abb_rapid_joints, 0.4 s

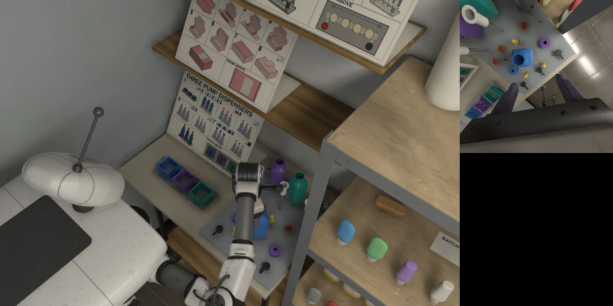R joints 93 104 -68 125 -70 97 -114, 576 -172 241, 8 -3 -100, -50 -86 -1, 76. Torso joints 591. Base. Camera 5 -603 1423, 46 43 -78, 67 -74 -1
MoveAbsJ [93.0,103.9,-67.9,124.6,-70.2,96.9,-114.1], vmax, fine, tool0;
g_MoveTo 76.0;
Set_torso [591.0];
Set_base [0.0,0.0,0.0];

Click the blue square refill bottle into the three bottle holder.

MoveAbsJ [81.9,104.3,-77.6,114.7,-72.2,94.5,-105.0], vmax, fine, tool0;
